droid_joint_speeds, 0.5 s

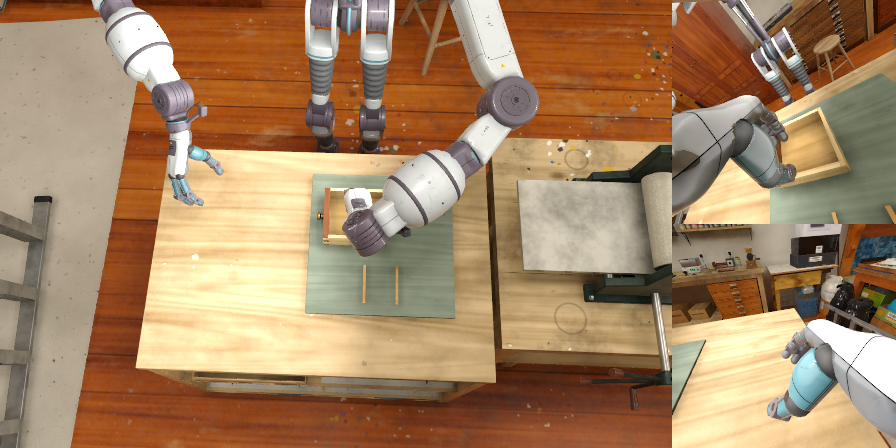R joints 12 73 -31 121 26 -37 97, 561 -334 123, 22 52 -83, 91 -42 -1, 82, tips 21 6 153, 30 109 155, 6 109 155. L joints 77 29 -81 76 107 -99 -118, 628 89 143, 1 -6 -100, 96 27 -1, 44, tips 21 -26 153, 29 -90 154, 6 -91 154. Torso joints 560. Base. Camera 1197 115 1636, -34 -5 -94, -11 99 -2

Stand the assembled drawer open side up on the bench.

[0.00, -0.01, -0.01, -0.01, 0.00, 0.00, -0.01, 0.31, 0.000, 0.000, 0.000, 0.000, 0.000, 0.000, 0.000, 0.000, 0.000, -0.12, 0.25, 0.12, 0.29, 0.18, 0.23, 0.28, 0.62, 0.000, 0.000, 0.000, 0.000, 0.000, 0.000, 0.000, 0.000, 0.000, 0.002, 0.000, 0.000, 0.000]
